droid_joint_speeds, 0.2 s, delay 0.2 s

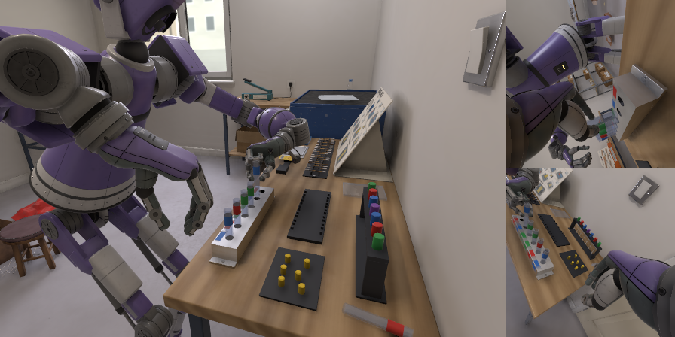R joints 97 102 -61 138 -88 54 -171, 376 -286 984, 0 0 -100, 87 50 0, 19, tips 15 30 125, 21 64 125, 4 64 125, -12 64 122. L joints 67 55 -52 105 136 -78 -166, 374 71 898, 17 -93 -32, 98 17 1, 5, tips 15 -32 124, 16 -59 126, 7 -44 64, -10 -43 57. Torso joints 379. Base. Camera 588 -564 1190, -31 88 -37, 95 32 -2

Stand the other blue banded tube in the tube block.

[0.00, 0.00, 0.00, 0.00, 0.01, 0.00, 0.00, 0.80, 0.000, 0.000, 0.000, 0.000, 0.000, 0.000, 0.000, 0.000, 0.000, 0.000, 0.000, 0.000, -0.18, -0.09, 0.24, -0.01, -0.13, -0.10, 0.08, 1.00, 0.000, 0.000, 0.000, 0.000, 0.000, 0.000, 0.000, 0.000, 0.000, 0.000, 0.000, 0.000, -0.002, 0.000, 0.000, 0.00]
